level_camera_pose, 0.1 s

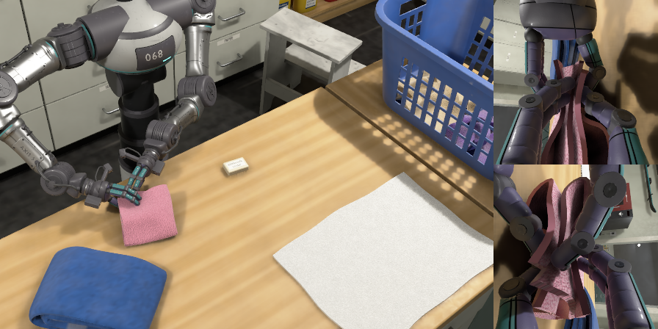R -187 1027 895, 97 19 -17, 17 -98 -12, 12, tips 0 -19 97, 8 4 98, -8 4 98. L -199 1032 924, -32 18 -93, -9 97 22, 3, tips 0 7 97, 8 -6 98, -8 -8 99. Camera 1076, 4 71 70, 100 -5 0
R453757474597519483517402488012t500500500i500500500m500500500 L450758481468518407491597522003t500500500i500500500m500500500

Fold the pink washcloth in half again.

R453757474597519485517402488000t500508498i500497499m500495498 L450758481468519407491597523000t500483490i500514493m500516493
